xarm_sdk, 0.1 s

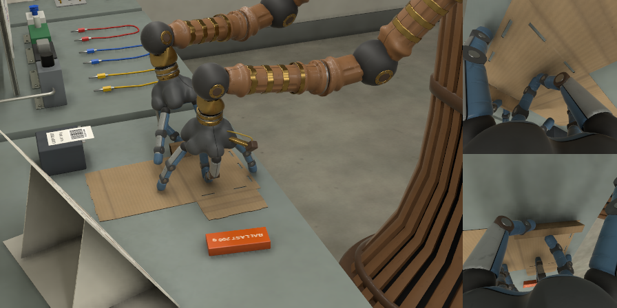R 720 -123 37, -17 16 -97, -70 68 24, 30, tips 0 -25 179, 146 0 158, 4 24 178, -146 0 158. L 717 41 18, 0 -24 -97, 0 97 -24, 0, tips 0 3 176, 115 0 177, 0 -9 179, -116 0 177. Base. Camera 1083 1423 847, -26 -84 -47, -95 32 -4
right.set_servo_cartesian([720.0, -122.8, 37.4, 166.3, -0.1, -134.0])
right.set_gripper_position(131)
right.move_thumb(0.0, -25.4, 179.2)
right.move_index(145.7, -0.1, 157.6)
right.move_middle(4.0, 24.4, 178.4)
right.move_ring(-145.5, -0.1, 157.5)
left.set_servo_cartesian([717.3, 40.7, 18.1, -165.8, 0.3, 180.0])
left.set_gripper_position(0)
left.move_thumb(0.0, 2.9, 176.3)
left.move_index(115.2, 0.0, 177.0)
left.move_middle(0.1, -9.4, 179.4)
left.move_ring(-116.1, 0.0, 177.0)
base.move(0.0, 0.0, 0.0)

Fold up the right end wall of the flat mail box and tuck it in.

right.set_servo_cartesian([717.9, -121.1, 35.3, 166.3, -0.2, -139.5])
right.set_gripper_position(67)
right.move_thumb(0.0, -20.1, 177.1)
right.move_index(145.8, -0.1, 157.5)
right.move_middle(22.8, 19.3, 174.3)
right.move_ring(-145.8, -0.1, 157.3)
left.set_servo_cartesian([716.1, 40.0, 10.0, -166.0, 0.1, 179.9])
left.move_thumb(0.0, -14.8, 164.3)
left.move_index(116.0, 0.0, 177.1)
left.move_middle(0.0, 23.7, 155.3)
left.move_ring(-115.8, 0.0, 177.2)
